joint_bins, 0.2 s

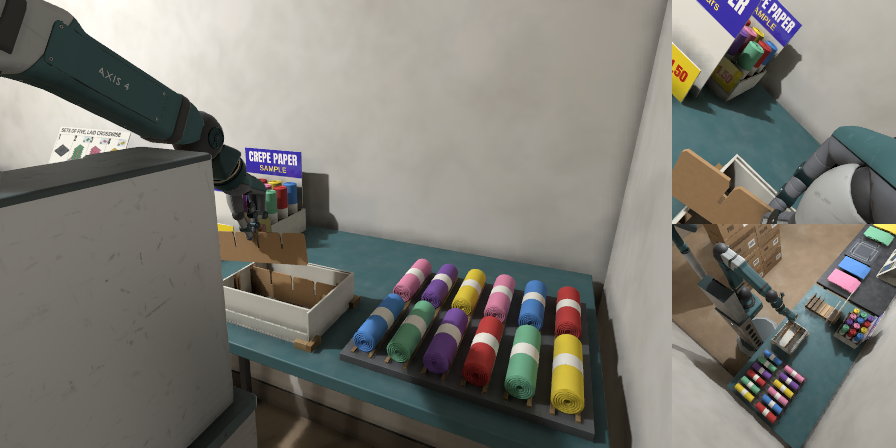R joints 90 -10 129 19 0, 77 -439 156, 0 -9 -100, 1 -100 9, 0, tips 16 41 124, 17 53 125, 6 45 63. Torso joints 480. Base. Camera -410 173 432, 43 -85 -32, -89 -45 0

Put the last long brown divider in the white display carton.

128 128 128 128 128 0 128 128 128 128 128 128 128 128 128 128 118 128 128
